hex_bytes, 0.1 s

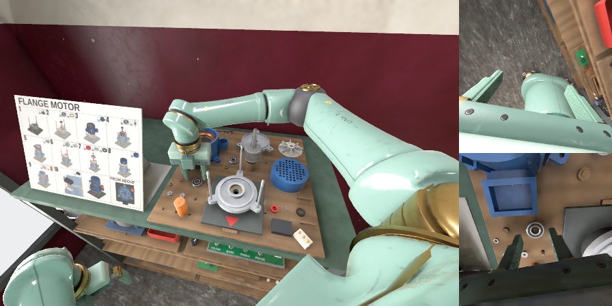R -109 416 347, 0 100 -1, 100 -1 -3, 46. L -333 572 69, 0 100 0, 83 0 56, 110. Base. Head -34 43. Camera 1322, 0 68 74, 100 0 0

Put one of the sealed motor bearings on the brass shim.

7FE7FF86580080080094A800800800800800800000800800800800800
